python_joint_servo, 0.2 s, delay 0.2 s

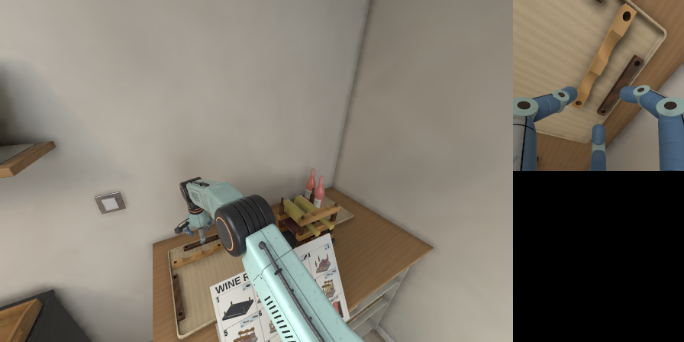R joints -10 54 52 -2 62 11, 693 114 143, 14 0 -99, 99 -1 14, 58, tips 0 -37 147, 32 19 147, -32 19 147. Torso joints 320. Base. Camera 50 169 743, 80 -41 -44, -45 -89 0
arm.servo_j([-0.172, 0.942, 0.911, -0.041, 1.085, 0.193])
arm.gripper.move(0.058)
arm.move_thumb(0.000, -0.037, 0.147)
arm.move_index(0.032, 0.019, 0.147)
arm.move_middle(-0.032, 0.019, 0.147)
torso.move(0.320)
base.move(0.000, 0.000, 0.000)

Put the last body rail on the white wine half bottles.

arm.servo_j([-0.200, 1.029, 0.847, -0.042, 1.057, 0.195])
arm.move_index(0.032, 0.019, 0.146)
arm.move_middle(-0.032, 0.020, 0.147)
